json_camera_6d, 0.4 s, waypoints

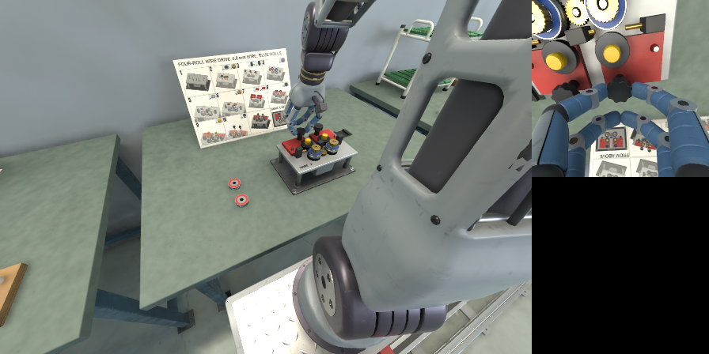R 105 -162 565, -5 54 84, -95 23 -20, 23, tips 18 -20 146, 18 19 146, -18 7 141, -18 -6 141. Base. Head -24 48. Camera 443, 0 -67 -74
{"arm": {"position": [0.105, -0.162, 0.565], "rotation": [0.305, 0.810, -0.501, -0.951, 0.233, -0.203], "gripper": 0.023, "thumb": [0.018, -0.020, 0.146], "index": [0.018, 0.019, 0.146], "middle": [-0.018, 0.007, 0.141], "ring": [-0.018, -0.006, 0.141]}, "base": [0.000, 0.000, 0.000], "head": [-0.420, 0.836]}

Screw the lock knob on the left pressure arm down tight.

{"arm": {"position": [0.117, -0.162, 0.564], "rotation": [-0.501, 0.745, -0.441, -0.861, -0.378, 0.340], "gripper": 0.009, "thumb": [0.018, -0.008, 0.142], "index": [0.018, 0.003, 0.140], "middle": [-0.018, 0.006, 0.141], "ring": [-0.018, -0.006, 0.141]}, "base": [0.000, 0.000, 0.000], "head": [-0.423, 0.836]}
